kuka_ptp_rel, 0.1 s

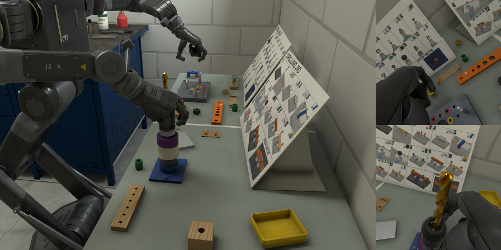R joints 85 79 -97 120 70 -36 60, 434 -256 971, 0 47 -88, 100 -2 -1, 52, tips 15 13 124, 24 80 125, 6 80 125, -10 40 63, -22 39 58. L joints 76 71 -81 126 51 -68 62, 431 273 971, 0 -1 -100, -100 0 0, 33, tips 15 -14 108, 16 -80 109, 6 -44 74, -10 -41 66, -22 -40 60. Torso joints 328. Base. Camera 595 -978 1334, -13 88 -46, 99 14 -1

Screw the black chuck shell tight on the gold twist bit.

R: PTP_REL {A1 -0.39, A2 -1.25, A3 0.86, A4 -3.35, A5 10.11, A6 -1.43, A7 -13.74}
R: GRIP(51.8)
L: GRIP(32.8)
